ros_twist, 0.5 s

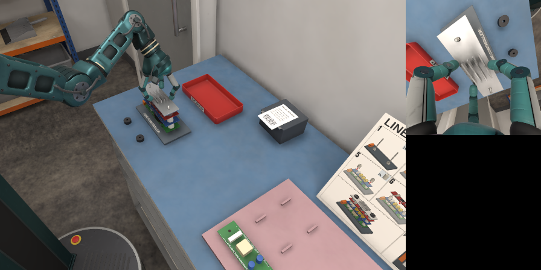R 389 404 128, 0 0 -100, -90 43 0, 64, tips 0 -41 152, 35 20 153, -35 20 153. Base. Camera 556 -391 790, -2 67 -74, 100 2 -1

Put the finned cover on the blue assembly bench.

twist: {linear: {x: 0.000, y: 0.000, z: -0.004}, angular: {x: 0.00, y: 0.00, z: 0.00}}
gripper: {position: 0.041}
thumb: {thumb_x: 0.000, thumb_y: 0.028, thumb_z: -0.001}
index: {index_x: -0.012, index_y: -0.008, index_z: -0.001}
middle: {middle_x: 0.024, middle_y: -0.014, middle_z: 0.000}
cmd_vel: {linear: {x: 0.000, y: 0.000}, angular: {z: 0.000}}
